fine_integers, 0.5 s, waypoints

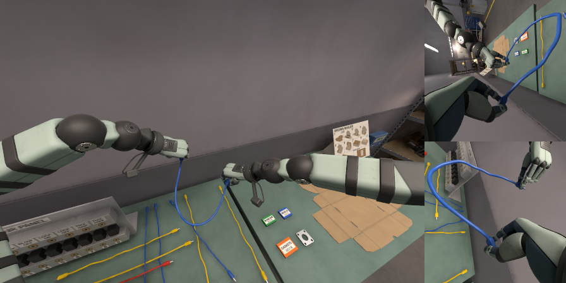R 499 -9 1155, 22 17 -96, 38 89 25, 1, tips 13 29 104, 13 49 105, 5 38 53, -9 36 47. L 502 155 1271, 63 7 -77, -8 100 2, 2, tips 14 -28 104, 15 -49 105, 5 -38 53, -9 -37 47. Base. Camera 142 10 1594, 81 9 -58, 11 -99 0
49872,-932,115477,6056,28749,3190,117,1270,2949,10416,1335,4860,10467,547,3792,5260,-912,3627,4656,50154,15530,127077,-891,24519,656,230,1433,-2837,10357,1463,-4898,10530,523,-3756,5266,-887,-3656,4689,0,0,0

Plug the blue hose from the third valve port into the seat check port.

50741,-5681,118113,2961,27250,1517,0,1460,4186,10015,1516,3676,10017,545,3795,5252,-915,3630,4648,50864,14491,123597,-476,26022,372,0,1638,-4246,9832,1548,-3484,9950,519,-3762,5264,-885,-3660,4682,-20,7,1
